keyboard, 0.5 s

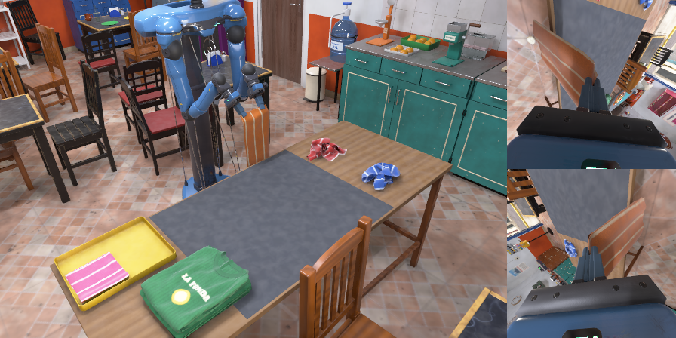R -83 889 1836, 56 73 -39, -48 67 57, 2. L 14 889 1920, 29 73 -61, 48 -67 -57, 2. Base. Camera 1981, -2 56 83, 100 3 0

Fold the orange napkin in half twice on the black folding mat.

R> x2 L> x2 B 22 0 0.0
